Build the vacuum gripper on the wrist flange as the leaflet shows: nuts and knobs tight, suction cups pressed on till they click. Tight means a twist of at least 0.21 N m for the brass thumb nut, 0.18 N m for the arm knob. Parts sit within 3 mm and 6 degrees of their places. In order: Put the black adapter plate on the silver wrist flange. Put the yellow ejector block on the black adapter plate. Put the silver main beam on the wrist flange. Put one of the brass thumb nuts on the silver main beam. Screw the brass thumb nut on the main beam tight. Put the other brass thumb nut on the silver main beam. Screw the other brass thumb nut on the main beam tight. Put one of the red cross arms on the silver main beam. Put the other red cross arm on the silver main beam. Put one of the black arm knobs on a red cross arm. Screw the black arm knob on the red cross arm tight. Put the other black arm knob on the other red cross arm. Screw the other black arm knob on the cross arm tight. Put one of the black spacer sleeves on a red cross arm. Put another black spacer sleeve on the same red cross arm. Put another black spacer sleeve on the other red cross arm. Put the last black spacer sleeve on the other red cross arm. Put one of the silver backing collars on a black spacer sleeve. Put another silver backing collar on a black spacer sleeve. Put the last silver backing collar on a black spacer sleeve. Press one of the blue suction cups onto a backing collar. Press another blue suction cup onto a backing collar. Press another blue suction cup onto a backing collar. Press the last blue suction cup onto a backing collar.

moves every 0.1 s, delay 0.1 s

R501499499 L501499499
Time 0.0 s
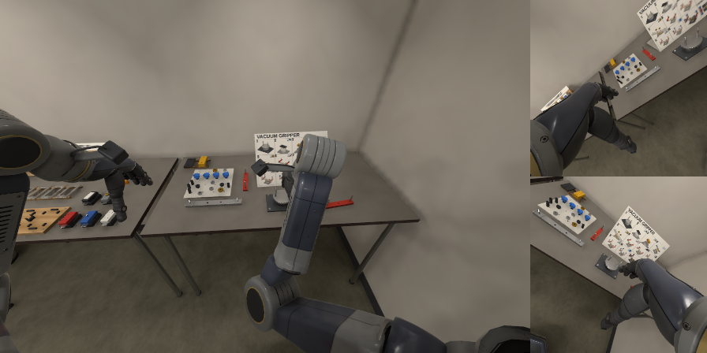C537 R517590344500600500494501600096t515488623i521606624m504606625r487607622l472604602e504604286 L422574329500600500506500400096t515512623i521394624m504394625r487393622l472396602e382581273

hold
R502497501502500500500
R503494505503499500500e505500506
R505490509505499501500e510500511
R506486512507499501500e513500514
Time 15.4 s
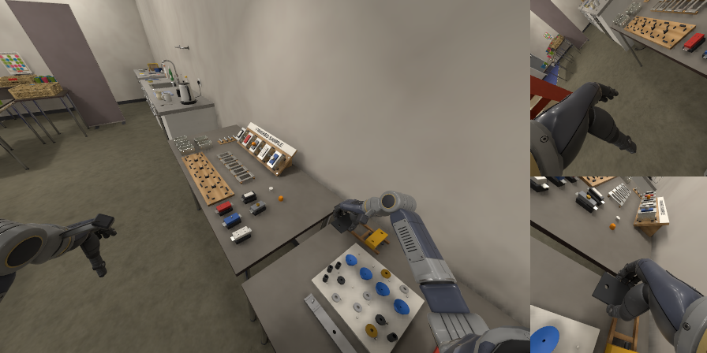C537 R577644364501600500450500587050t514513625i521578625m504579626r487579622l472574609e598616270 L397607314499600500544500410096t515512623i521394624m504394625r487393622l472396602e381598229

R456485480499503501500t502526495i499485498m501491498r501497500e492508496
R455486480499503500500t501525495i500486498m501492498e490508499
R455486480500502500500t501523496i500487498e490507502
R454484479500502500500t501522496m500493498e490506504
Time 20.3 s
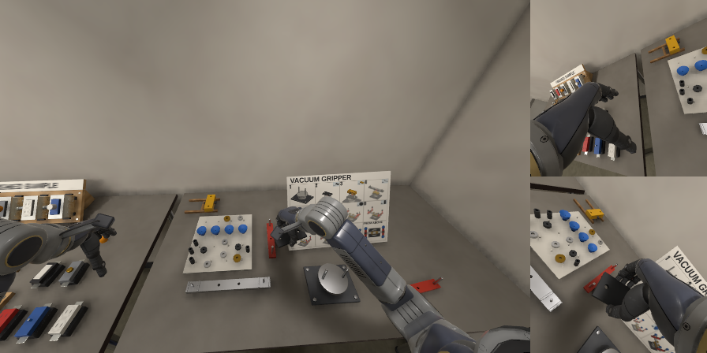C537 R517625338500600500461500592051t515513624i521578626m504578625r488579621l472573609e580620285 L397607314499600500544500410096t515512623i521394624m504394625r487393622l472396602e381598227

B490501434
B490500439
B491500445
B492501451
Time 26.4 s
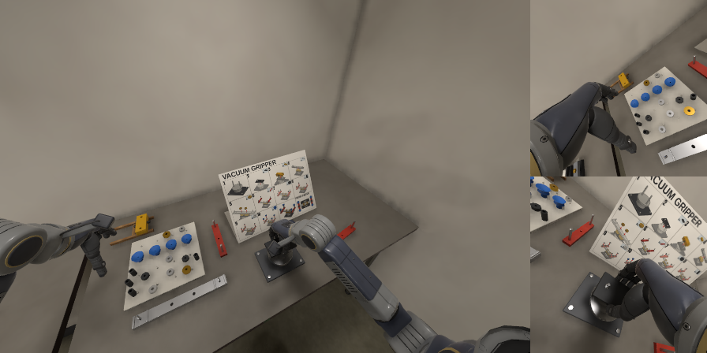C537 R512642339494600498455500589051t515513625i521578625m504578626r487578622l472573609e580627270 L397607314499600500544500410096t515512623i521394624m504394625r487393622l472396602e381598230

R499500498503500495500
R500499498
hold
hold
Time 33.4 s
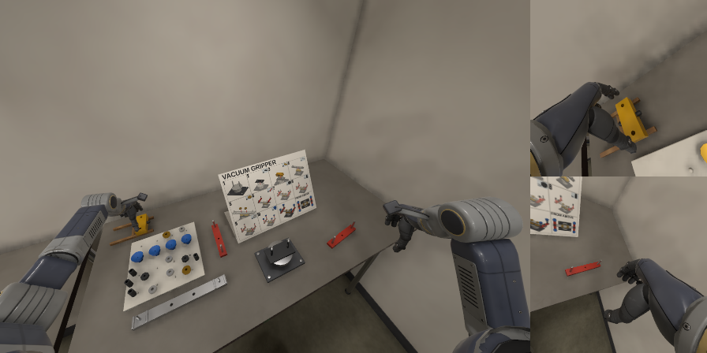C537 R591608326500600499533500594072t515503624i521591625m504590625r487591621l472591609e603616255 L362653376499600500543500410096t515512623i524395624m506394625r490460567l479461560e390596276

L501515499
L500513499
L500509500
L501505500
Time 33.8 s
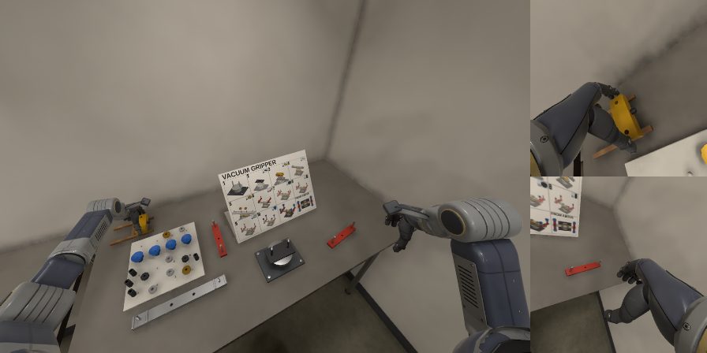C537 R591608326500600499533500594072t515503624i521591625m504590625r487591621l472591609e603616255 L362659376500600500543500410096t515512623i524395624m506394625r490460566l478461560e392598277

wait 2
L500500499
hold
Li500511501m500508500
Li500513501m500512500
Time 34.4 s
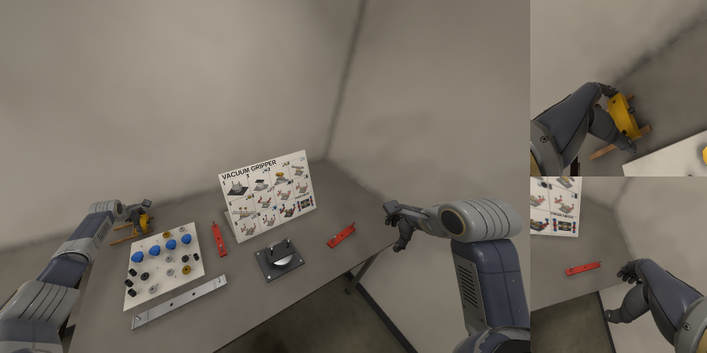C537 R591608326500600499533500594072t515503624i521591625m504590625r487591621l472591609e603616255 L362661377500600500543500410096t515513623i524395624m506394625r490460566l478461560e393598278

Li500502500m500512500
Lt500480505i499503502m500503501r500500498l501500499
Lt501461506i499512503m500509501r500500497l501500497
Lt502449502i498523502m500518499r500500497
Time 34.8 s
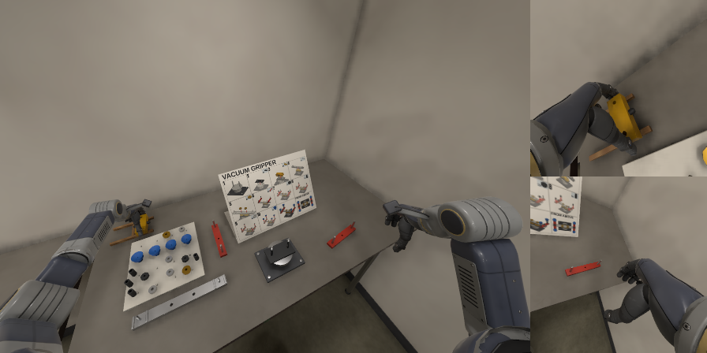C537 R591608326500600499533500594072t515503624i521591625m504590625r487591621l472591609e603616255 L362661377500600500543500410096t515513623i524401626m506402625r490460566l479461560e393598278

Lt502454501i498527502m500522499r500500497l501500497
Lt502453501i498529501m500524498r500500497
Lm500524498r500500497l501500498
Li499527501r500500497l500500498
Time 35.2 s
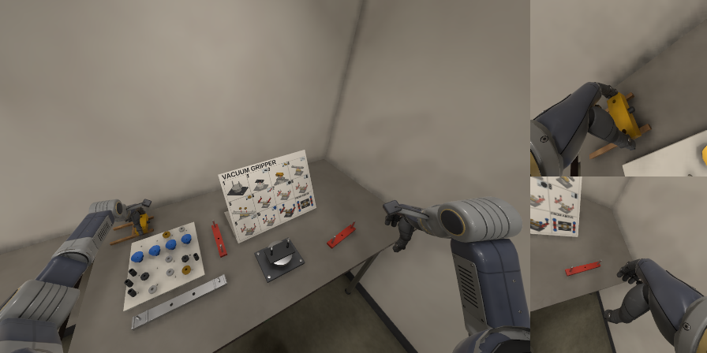C537 R591608326500600499533500594072t515503624i521591625m504590625r487591621l472591609e603616255 L362661377500600500543500410092t515508624i524402625m506401626r491460561l480461556e393598278

hold
L501495499r499499497l500500498
L501487499501501500500
L503474498501504500500
L508463496500508500500r500499499l500499499e488489492
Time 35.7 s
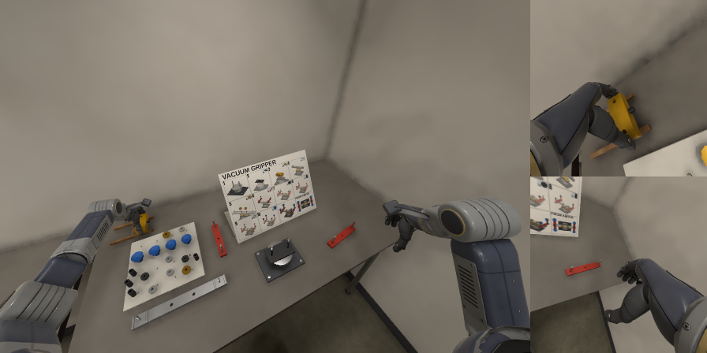C537 R591608326500600499533501594072t515503624i521591625m504590625r487591621l472591609e603616255 L362659376500600500543500410092t515509624i524402625m506401626r490460558l479461553e392598277

L518458494500511500500e487490489
L530460492500513500500e489494487
L540468490500514500500r500499499l500499499e492499487
L547478488500515499500e496504488
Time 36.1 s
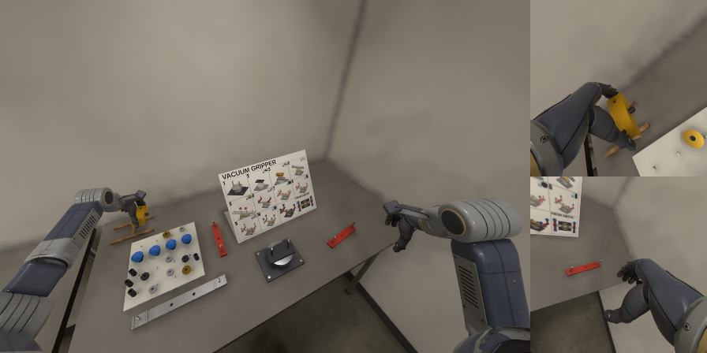C537 R591608326500600499533500594072t515503624i521591625m504590625r487591621l472591609e603616255 L370643374499600500528501404092t515508624i524401625m506401626r490459557l479460552e387595271

L550487487500515499500e499507490
L551492487499514500500e501507493
L551493487499514500500e501505496
L552493487500514499500e502505498
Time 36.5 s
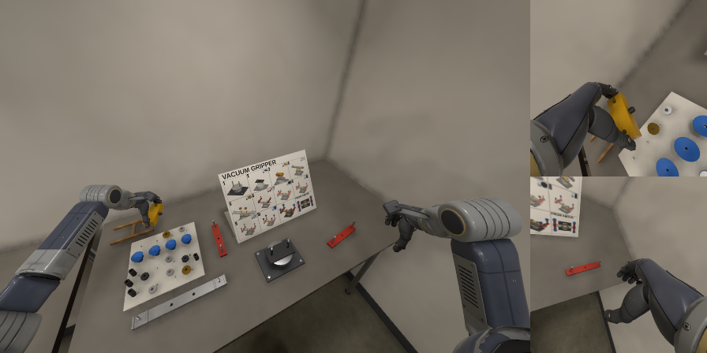C537 R591608326500600499533500594072t515503624i521591625m504590625r487591621l472591609e603616255 L390636369499600501507501400092t515508624i524401625m506401626r490458556l478459551e386598266

L553494487500514499500e503505500
L553494487500515499500e504505502
L553494487499515499500e504503505
L552493486499514500500e504501508
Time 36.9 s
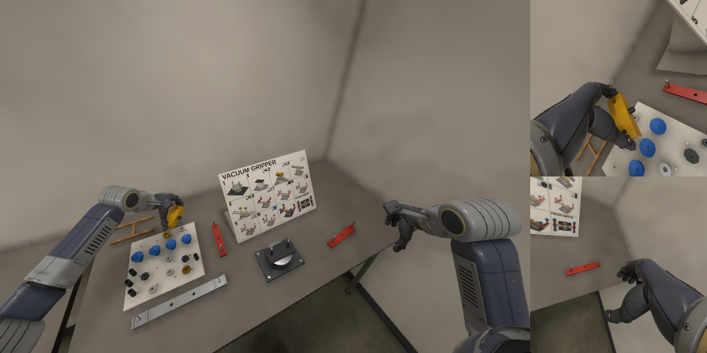C537 R591608326500600499533500594072t515503624i521591625m504590625r487591621l472591609e603616255 L413634364499600501485501401092t515508624i524401625m506401626r490458556l478459551e387600265

L551493486500514500500e505501509
L549494487500514499500e506501510
L549495486500514499500e507500512
L550496485500514500500e507500514
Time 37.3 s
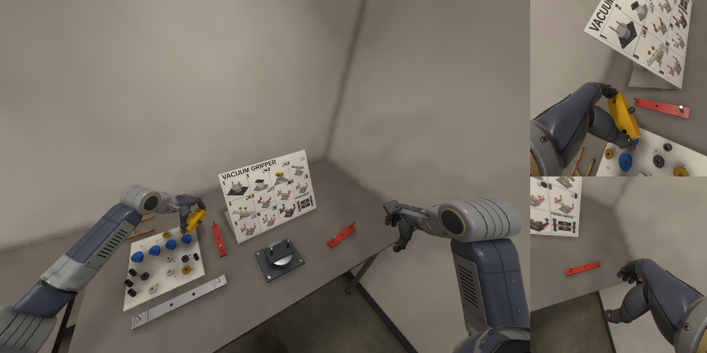C537 R591608326500600499533500594072t515503624i521591625m504590625r487591621l472591609e603616255 L436631358500600500464500407092t515508624i524401625m506401626r490458556l478459551e389601268

L551496486500514500500e509499518
L552494487500514500500t503454501i498527501m499523498r499499499l500499500e512498521
L552493487500514499500e514496523
L552493486500514499500e515495524
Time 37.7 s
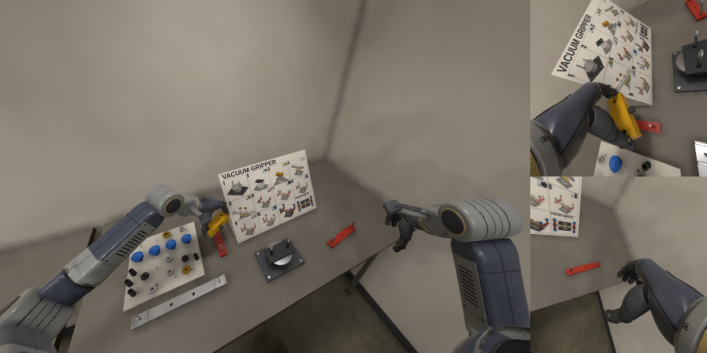C537 R591608326500600499533500594072t515503624i521591625m504590625r487591621l472591609e603616255 L458630352499600500445500416092t515508624i524401625m506401626r490458556l478459551e393600276

L551493485500514500500e517495525
L551492485500514500500e520494526
L551492486500514499500e522493526
L550494487500514499500e525493526
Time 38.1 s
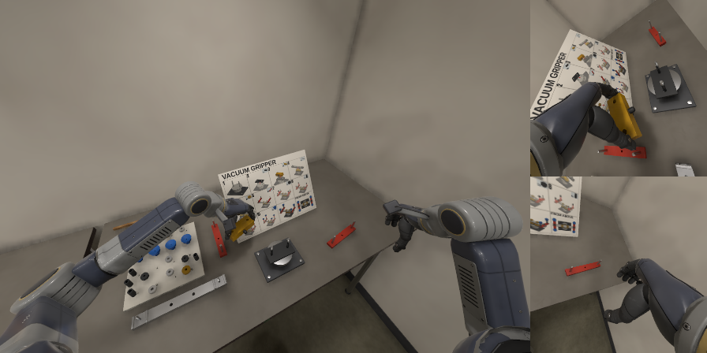C537 R591608326500600499533500594072t515503624i521591625m504590625r487591621l472591609e603616255 L481627346499600500428500430092t516508624i524401625m506401626r489457556l478458551e400598286

L549496488500514500500e527494524
L548498489500513500500e529495522
L542504490501512499500e527498517
L533512491500510499500e521503510
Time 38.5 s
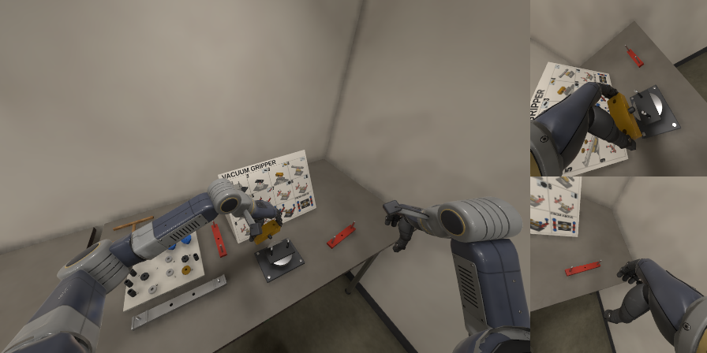C537 R591608326500600499533500594072t515503624i521591625m504590625r487591621l472591609e602616255 L503626341499600500415499447092t516508624i524401625m506401626r489457556l478458551e412595297

L520515493500507499500
L508515496501504499500
L501510498
L499504498
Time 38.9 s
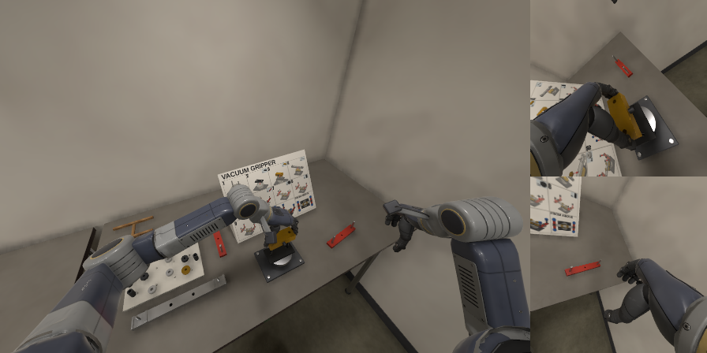C537 R591608326500600499533501594072t515503624i521591625m504590625r487591621l472591609e602616255 L513632339500600500410500457092t516508624i524401625m506401626r489457556l478458551e418597299

L499500498500500500500t501455501i498528501
hold
hold
hold
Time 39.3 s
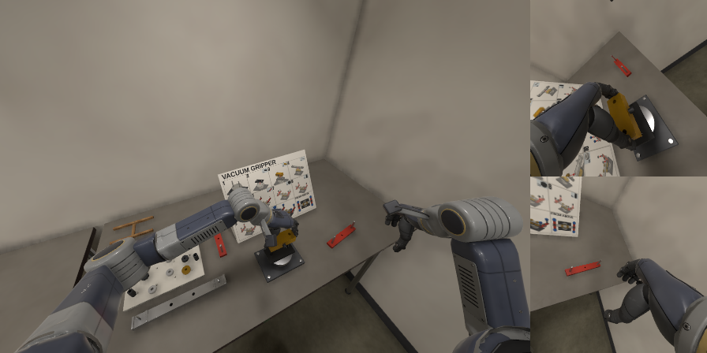C537 R591608326500600499533500594072t515503624i521591625m504590625r487591621l472591609e602616255 L513633339500600500410500457092t515508624i524402625m506402626r489457556l478458551e419598299

hold
L498498499
hold
L498498499
hold
L499499499
hold
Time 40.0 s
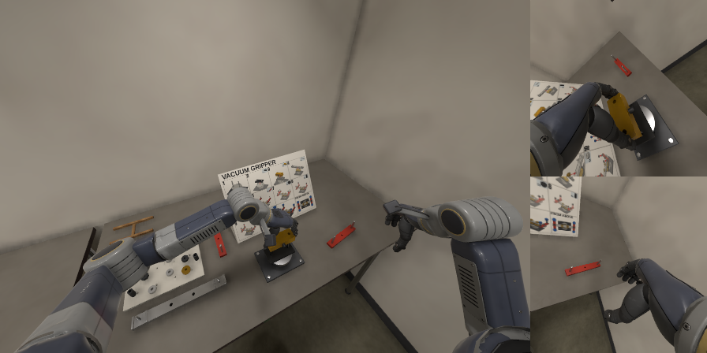C537 R591608326500600499533501594072t515503624i521591625m504590625r487591621l472591609e602616255 L513633339500600501410500457092t515508624i524402625m506402626r489457556l478458551e418598299

L500501499
L500502500500501500500t500455501i499528501
L500502499
L500501499
L500502499
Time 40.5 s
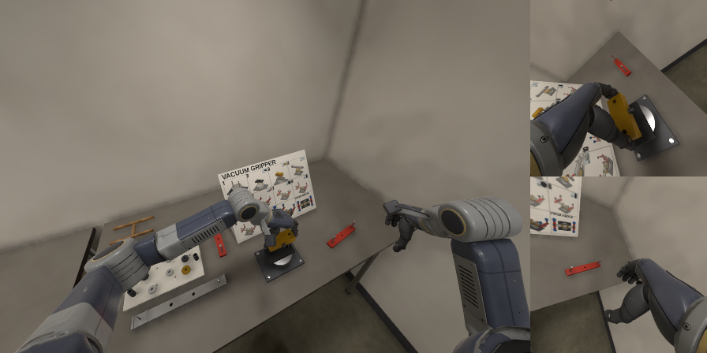C537 R591608326500600499533501594072t515503624i521591625m504590625r487591621l472591609e602616255 L513634339500600500409500458092t514508624i524402625m506401626r489457556l478458551e419598299

L499502499
L499503499
L499504499
hold
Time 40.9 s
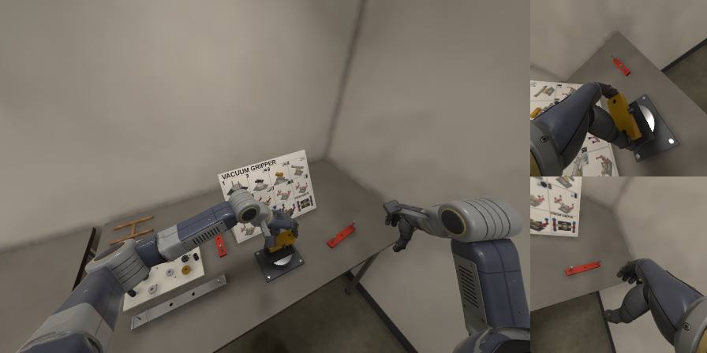C537 R591608326500600499533501594072t515503624i521591625m504590625r487591621l472591609e602616255 L513636339500600500409500458092t514508624i524402625m506401626r489457556l478458551e419599299

hold
hold
L499502498500499500500
L499506498t502456502
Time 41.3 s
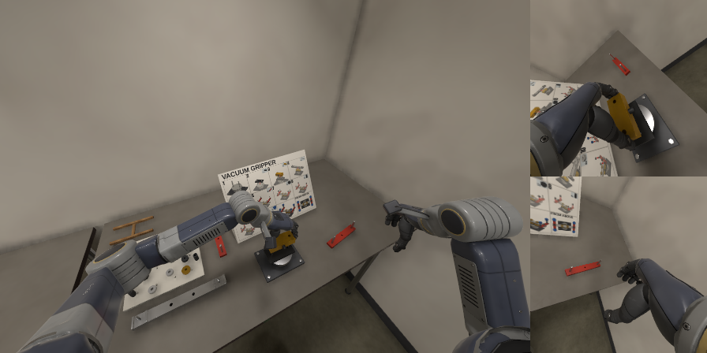C537 R591608326500600499533501594072t515503624i521591625m504590625r487591621l472591609e602616255 L513637339500600500409500458092t514508624i524402625m506401626r489457556l478458551e419599298

L499507499500499500500
L500506499500499500500
hold
hold
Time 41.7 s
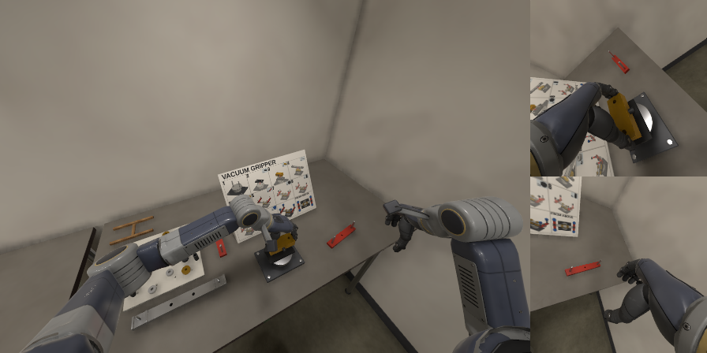C537 R591608326500600499533501594072t515503624i521591625m504590625r487591621l472591609e602616255 L514640339500600500410500456092t514509624i524402625m506402626r489457556l478458551e419601297

hold
L499503499
L499507499
L499510499t503456502m499522499
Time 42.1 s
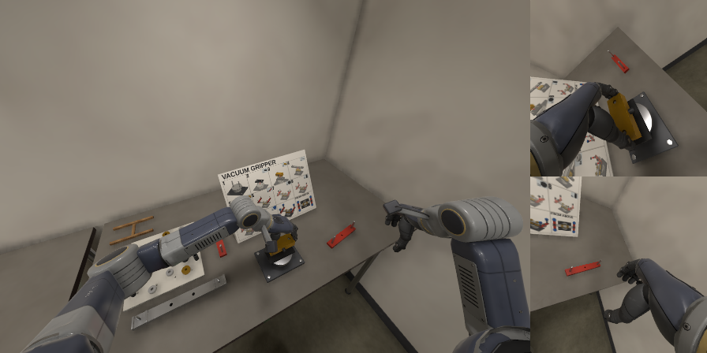C537 R591608326500600499533501594072t515503624i521591625m504590625r487591621l472591609e602616255 L514641339500600500410500456092t514509624i524402626m506402626r489457556l478458551e419601297

L499512499e499503497
L499511499e499502498
L499509498
L499507498
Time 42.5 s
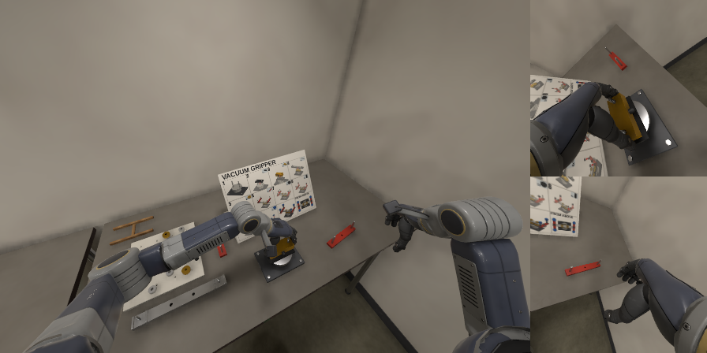C537 R591608326500600499533501594072t515503624i521591625m504590625r487591621l472591609e602616255 L514646339500600500410500456092t515509624i524402626m506402626r489457556l478458551e419603296

L499505499
L499503499
hold
hold
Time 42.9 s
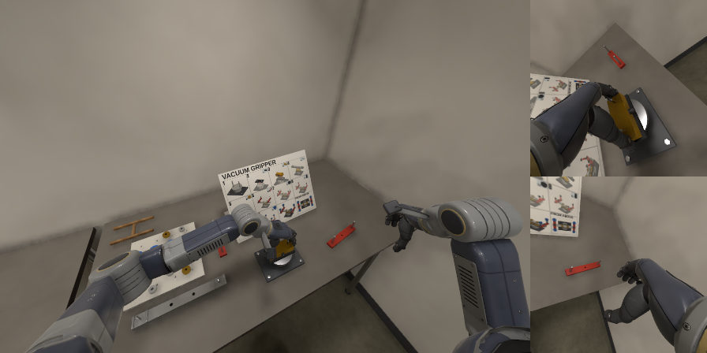C537 R591608326500600499533500594072t515503624i521591625m504590625r487591621l472591609e602616255 L513649339500600500410500456092t515509624i524402626m506402626r489457556l478458551e420604295

L500500499t502467504i498521502m500517500
Lt501489502i499507501m500506500
Lt500501500i500499500m500499500
Lt500501500i500498500m500498500
Lt500502499i500497500m500497500
Lm500496500
Li500495499m500495500r500502504l501502503
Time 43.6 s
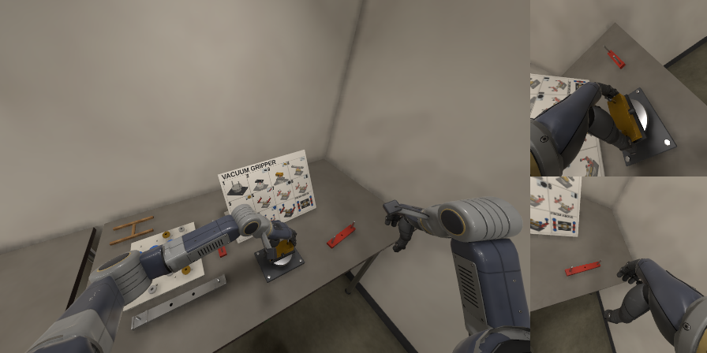C537 R591608326500600499533501594072t515503624i521591625m504590625r487591621l472591609e602616255 L514649339500600500410500456096t515513623i524399625m506400626r489457556l478458551e420605295

Lt500500501r500501503l500501503
Lm500497499r500501506l501502505
hold
L499498499t500497501l500500502
